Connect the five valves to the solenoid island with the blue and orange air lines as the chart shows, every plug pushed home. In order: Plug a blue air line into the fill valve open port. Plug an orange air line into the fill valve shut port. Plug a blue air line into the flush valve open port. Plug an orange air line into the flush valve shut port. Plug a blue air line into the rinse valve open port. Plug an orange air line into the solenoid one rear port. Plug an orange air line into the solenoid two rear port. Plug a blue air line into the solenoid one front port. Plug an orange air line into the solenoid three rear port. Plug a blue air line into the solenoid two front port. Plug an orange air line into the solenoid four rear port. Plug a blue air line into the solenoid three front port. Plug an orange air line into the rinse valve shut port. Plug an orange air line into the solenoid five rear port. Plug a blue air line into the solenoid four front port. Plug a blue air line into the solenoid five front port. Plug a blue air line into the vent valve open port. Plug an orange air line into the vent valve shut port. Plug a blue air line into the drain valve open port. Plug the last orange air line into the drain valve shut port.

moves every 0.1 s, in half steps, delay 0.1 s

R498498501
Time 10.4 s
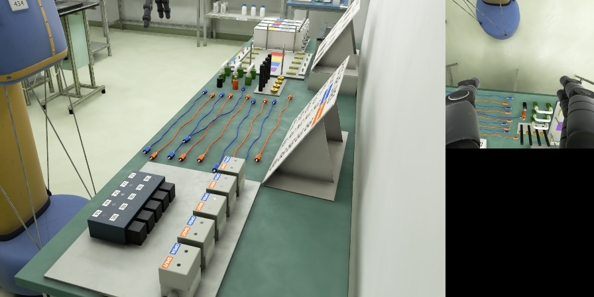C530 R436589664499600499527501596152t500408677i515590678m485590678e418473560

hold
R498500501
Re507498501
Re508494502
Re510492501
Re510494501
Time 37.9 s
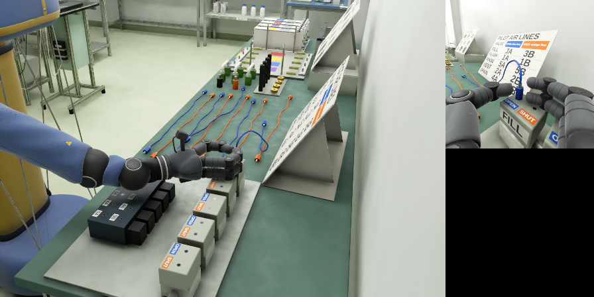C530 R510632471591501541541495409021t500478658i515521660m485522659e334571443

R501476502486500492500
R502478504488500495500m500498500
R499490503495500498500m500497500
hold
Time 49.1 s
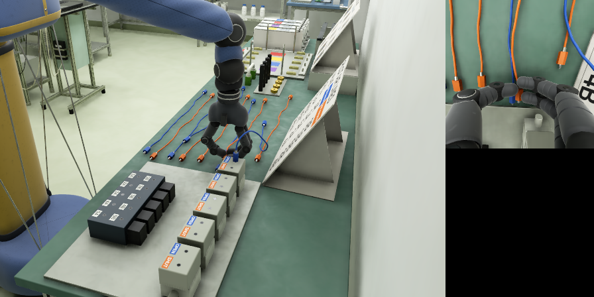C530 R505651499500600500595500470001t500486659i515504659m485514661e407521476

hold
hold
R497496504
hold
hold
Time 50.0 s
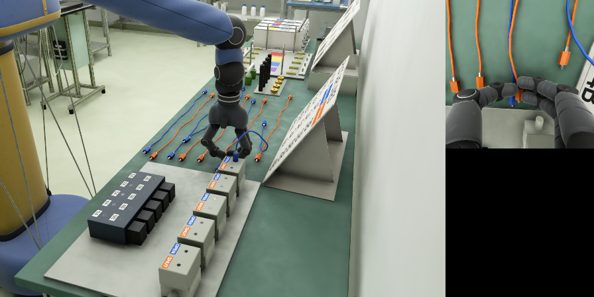C530 R505654499500600500595500470001t500486659i515504659m485514661e408523477

R498512501
R496506502499500498500t500518488
Rt500512492i500494495m500488493
Rt500501498i500506499m500499497
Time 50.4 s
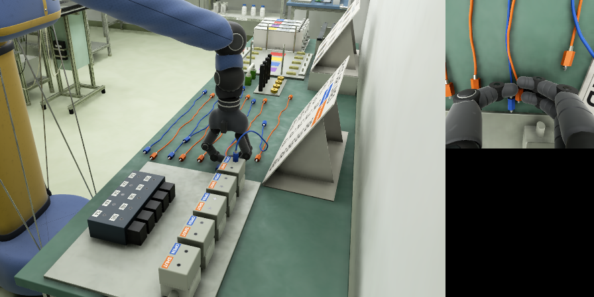C530 R505657499500600500595500470001t500485659i515504659m485513661e407525477

Rt500493501i500513500m500506499
Rt500492501i500515500m500507499
Rt500492500i500513501m500507501
Ri500506501m500503501
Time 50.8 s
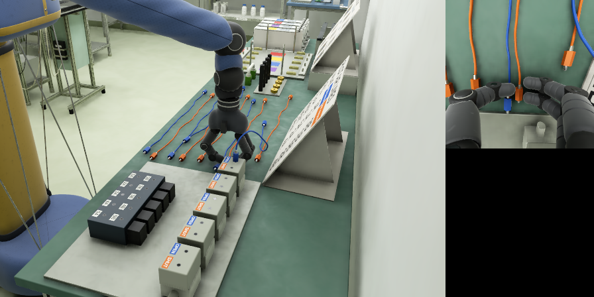C530 R505657499500600500595500470019t500478659i515520660m485520660e407525477

Rt500497499i500501500
Ri500499500
Rt500501500
R498498501t500506501i500496500m500496500
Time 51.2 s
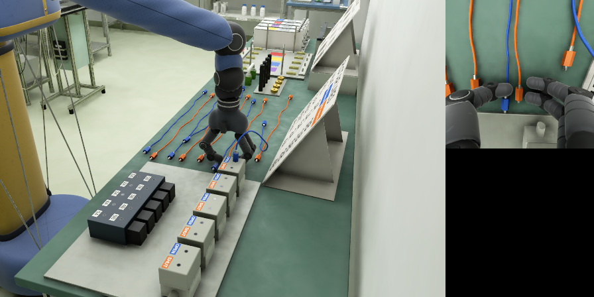C530 R505657499500600500595500470022t500476658i515521660m485521660e407525477

Ri500495500m500495500
Ri500495500m500495500
R496496502t500503500i500495500m500495500
Rt500503500i500495500m500495500
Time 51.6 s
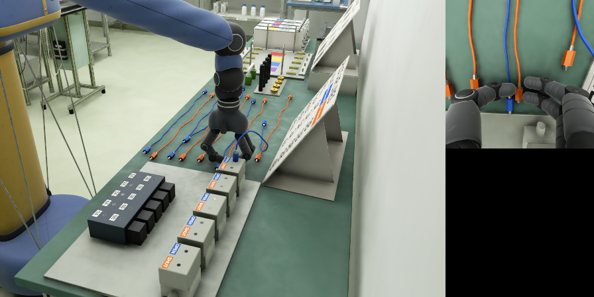C530 R505657499500600500595500470011t500482659i515515660m485515660e407525477

Rt500504500i500495500m500495500
Rt500504500i500495500m500495500
Rt500499499i500495500m500500499
Ri500495500
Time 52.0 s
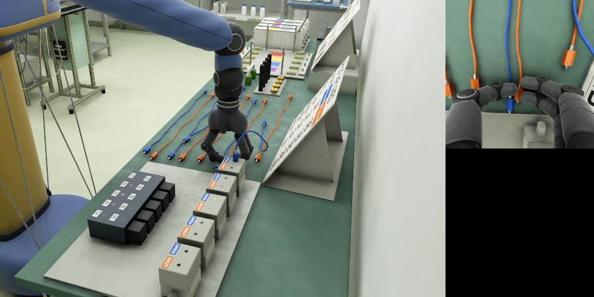C530 R505657498500600500595500470005t500484660i515509660m485513661e407525477

Ri500495500
Ri500495500
Rt500505499i500498499m500497499
Rt500512494i500494495m500492496
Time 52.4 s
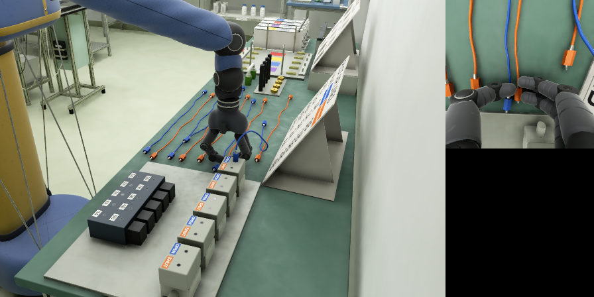C530 R505657498500600500595500470004t500482659i515505661m485513660e407525477

Rt500518490i500489492m500486493
Rt500519488i500487491m500484491
R499490503
R499484503i500488492m500483491
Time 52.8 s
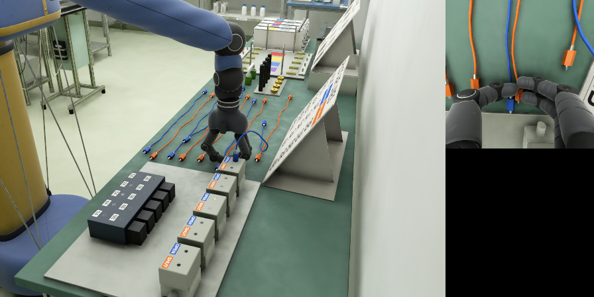C530 R505656499500600500595500470000t500487658i515500656m485514661e407525477

R498474501t500517489i500492496m500482491
R498470501
R496474502i500492496m500481490
R497480504
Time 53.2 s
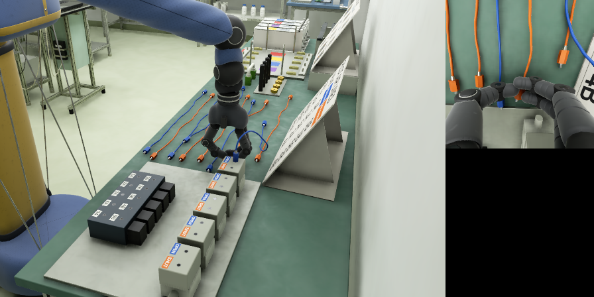C530 R505652498501600500595499470000t500488659i515498657m485514661e406522476

R499486503
R499492503
hold
hold
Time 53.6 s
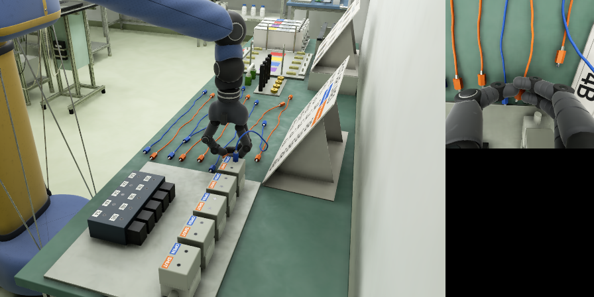C530 R505650498500600500595500470000t500488659i515498657m485514661e406521476

hold
hold
R497510504
R497522504498502501500
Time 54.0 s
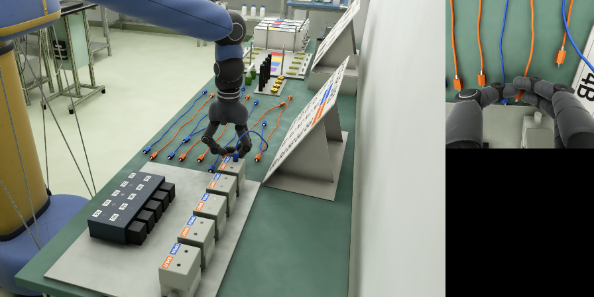C530 R505651498500600500595500470000t500488659i515498657m485514661e407522476

R496526502e513518520
R498520501
R498512501
R497506504t500513492i500495496m500486493
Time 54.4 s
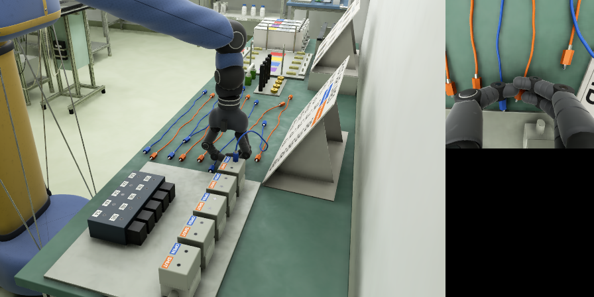C530 R505656498499600499595500469000t500488659i515498657m485514661e408524478

Rt500505498i500498499m500495498
Rt500499500i500501500m500501500
Rt500498500i500502500m500502500
Rt500496499i500503500m500504500
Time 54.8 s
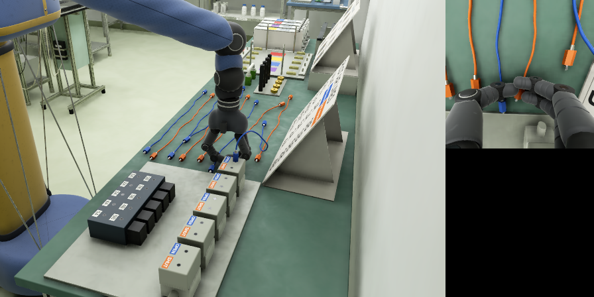C530 R505657499500600499595500469000t500486659i515499657m485515662e408524478

Rt500496499i500504500m500505500
Rt500489500i500520502m500511499
Rt500492500i500519502m500507499
Ri500516502m500503499
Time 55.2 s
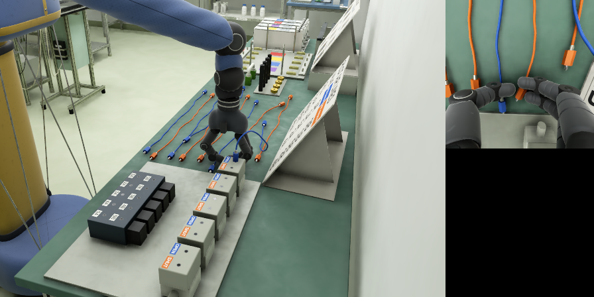C530 R505657499500600499595500469019t500477659i515514659m485524661e408524478

Ri500509502
Ri500506501m500498499
Ri500505501
hold
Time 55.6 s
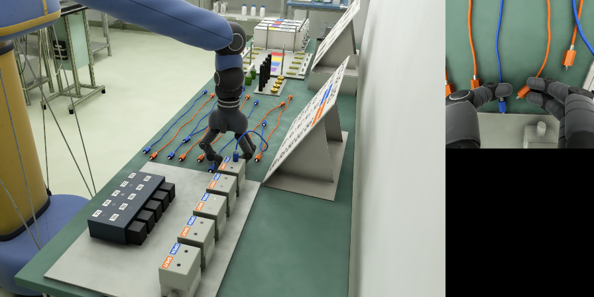C530 R505657499500600499595500469025t500476659i515523660m485523660e408524478

hold
hold
Rm500499500
Rm500498500
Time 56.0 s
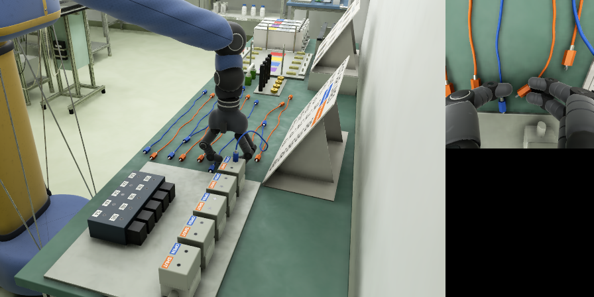C530 R505657499500600499595500469025t500476659i515524660m485523660e408524478

R498492501i500500501
R498478501500498500500
R497462504
R497450504i500499500m500501500
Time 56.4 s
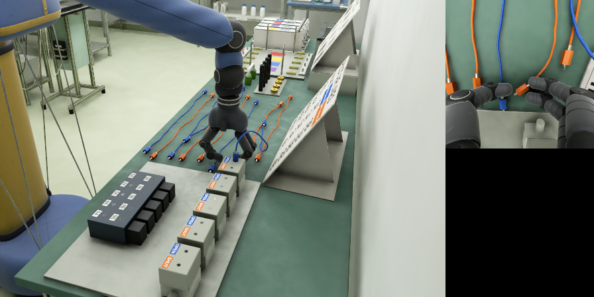C530 R505653499500600499595500470025t500476659i515524661m485521660e407522477

R497448504500502500500i500498499
R499460503
R499476503
R497486504
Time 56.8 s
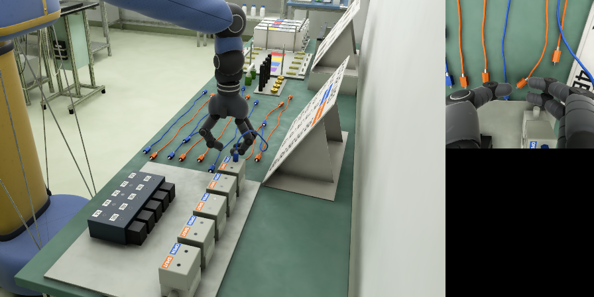C530 R505645499500600499595500469024t500476659i515523660m485522660e406518475

R499490503
R499494503
R497494504
hold
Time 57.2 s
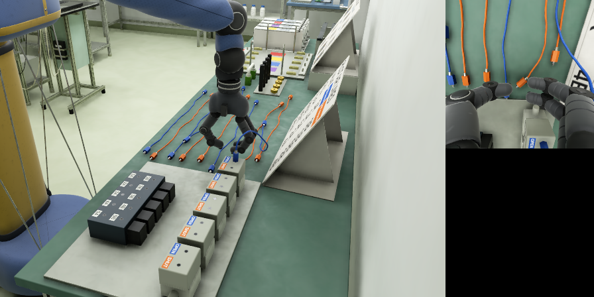C530 R505644499500600499595500469024t500476659i515523660m485522660e406518475

hold
hold
R501494502500510500500
R501492502500520500500e507504510
R503492501500534500500e508506511
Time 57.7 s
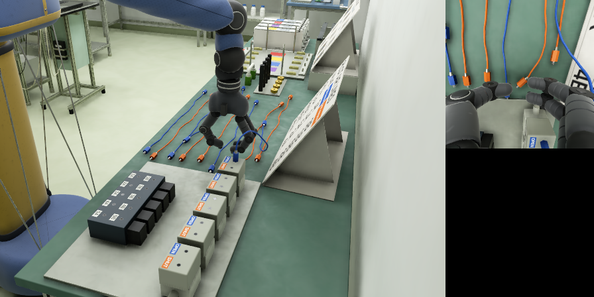C530 R505644499500600500594500465024t500476659i515523660m485522660e406518475

R504494500500544500500
R504498498500554500500
R504502498500558500500
R504500500500554500500
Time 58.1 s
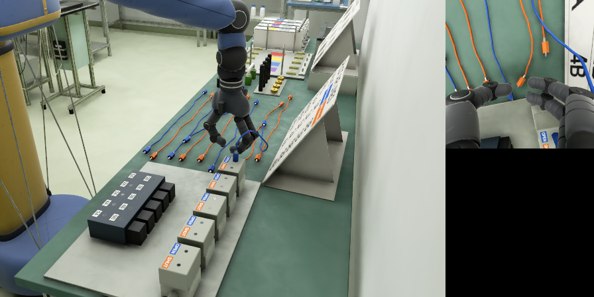C530 R506643498499600500576500435024t500476659i515523660m485522660e406521475

R504498500499544498500
R502500499500530500500
R502500499500518500500
R503498501500510500500
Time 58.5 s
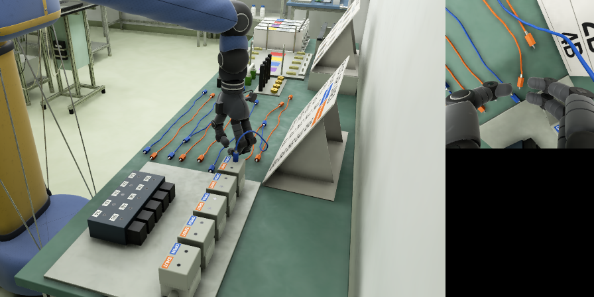C530 R508644497499600500554501416024t500476659i515523660m485522660e406524476

R501496502499506498500
hold
hold
hold
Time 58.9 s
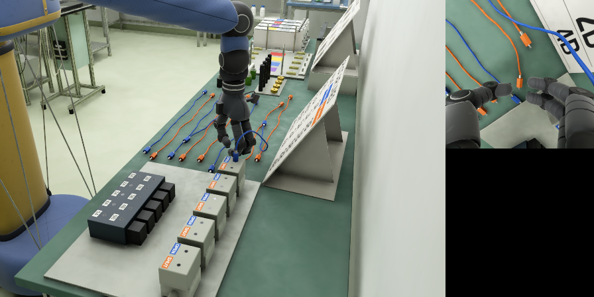C530 R508644497500600500551500414024t500476659i515523660m485522660e406524476

R499508503494500497500t500501500i500499500m500499500
R500522504486502492500t500503499i500498499m500497499
R498528505480502488500t500501500i500499500m500499500
R496526505477502487500e496540502
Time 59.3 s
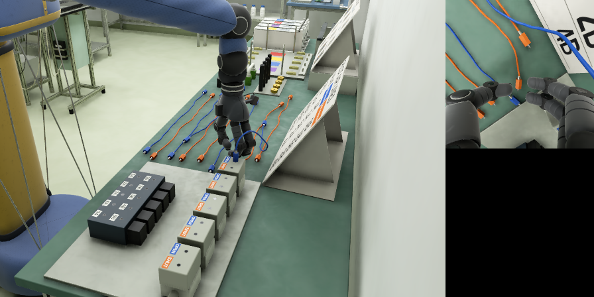C530 R509648497504600493550492414022t500477658i515521660m485521660e406526476

R497528504483500489500e492554502
R496532502489500492500e493548504
R498526501e500532509
R497520504
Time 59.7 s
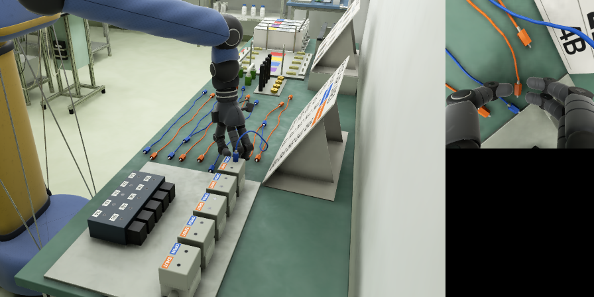C530 R508654497510598482549480415022t500477658i515521660m485521660e404534475

R499510503
R499502503
hold
Rt500504500i500496500m500496500
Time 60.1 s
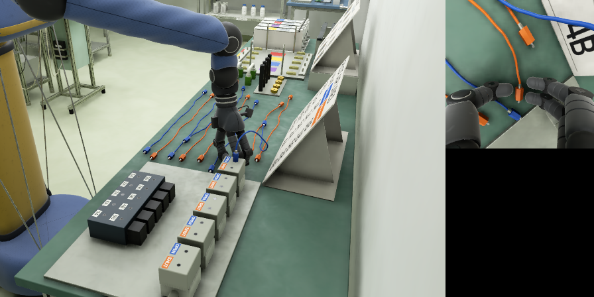C530 R509657497510598482549480415022t500477658i515521660m485521660e404536476

Ri500495500m500495500
Rt500504500i500495500m500495500
Rt500504500i500495500m500495500
Ri500495500m500495500
Rt500503500i500495500m500495500
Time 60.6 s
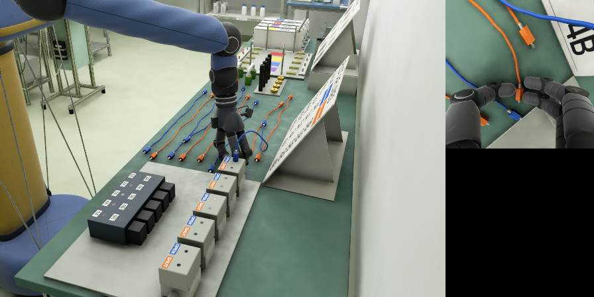C530 R509657497510598482549480415010t500482659i515515660m485515660e404536476

Rt500499500i500495500m500499500
Ri500495500m500501500
Ri500495500
Rt500507497i500497498m500494497
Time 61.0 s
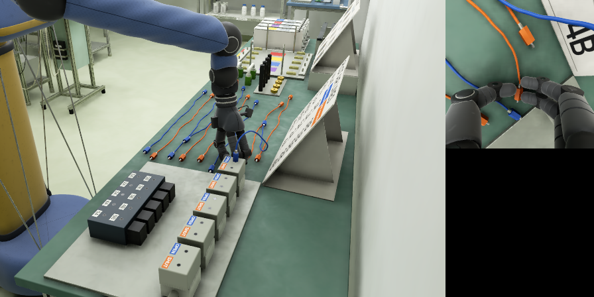C530 R509657497510598482549480415007t500482659i515509660m485514661e404536476

Rt500514493i500493495m500488494
Rt500512494m500489495
hold
R497492504t500511494i500493496m500488494
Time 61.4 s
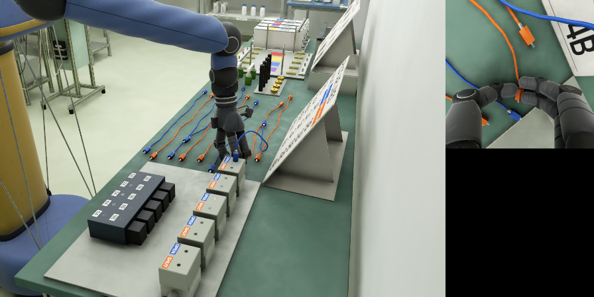C530 R509657497510598482549480415003t500485658i515508659m485513661e404536476

R497484504i500492496m500487494
R498476501t500512493
R498470501t500513492i500491495m500486493
R499474503
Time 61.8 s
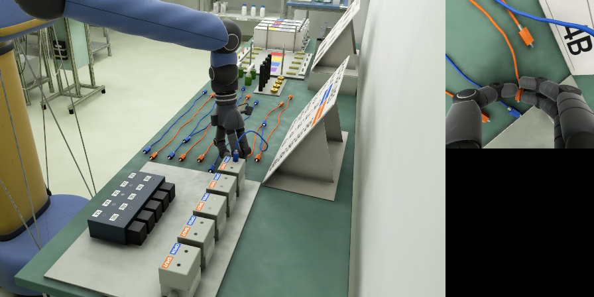C530 R508654497510598482549479415003t500485658i515507660m485513661e404534475

R499480503t500514491i500490494m500485492
R498488501
R498492501
Rt500516490i500489493m500484491
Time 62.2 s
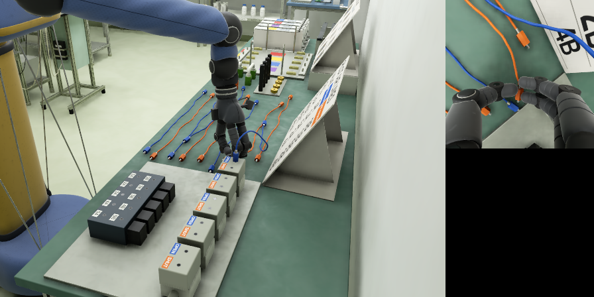C530 R509651497510598482549480415002t500485659i515507659m485513661e404533474

hold
hold
Rt500517489m500482490
hold
Rt500518489i500488493
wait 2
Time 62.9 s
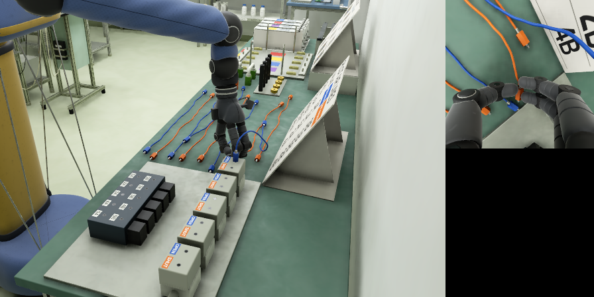C530 R509651497510598482549480415002t500486659i515507660m485513662e404533474

Rt500518488i500487492m500481489
hold
R497494504e500512504
R498476501e497504499
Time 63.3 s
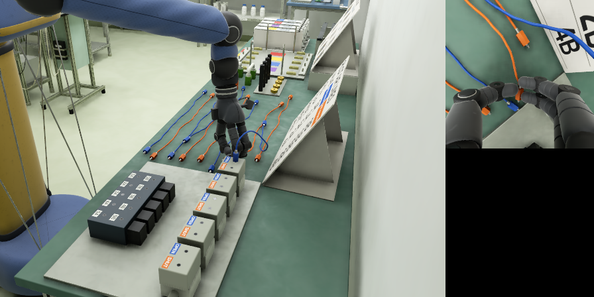C530 R509650497510598482549480415001t500486659i515507660m485513662e403533474

R496454497499498498500e492494489
R497426495501494497500e486476478
R495410491501490497500e483462473
R495392482502488492500e470450457
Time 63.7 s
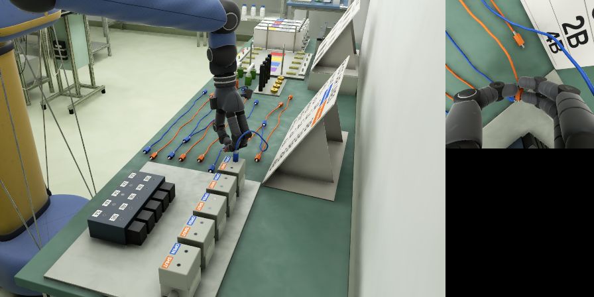C530 R508637495513598483552479417001t500486659i515506660m485513662e400528469

R493388474505488488500e453450443
R490400457511490478500e423460421
R487422448516494471500e395478407
R484446438521500463500e375506404
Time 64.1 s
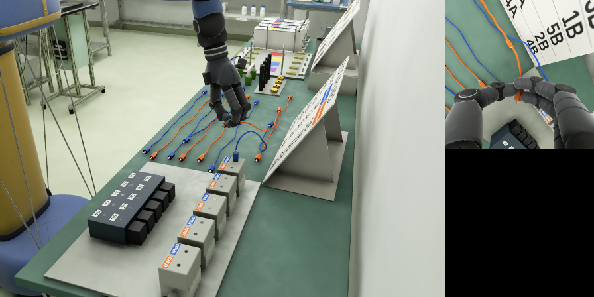C530 R507616487529595491554476419000t500487659i515499656m485513661e383518452

R484464438525504462500e364526410
R483478436528506460500e355540417
R485484440532508455500e352546428
R485490442537508455500
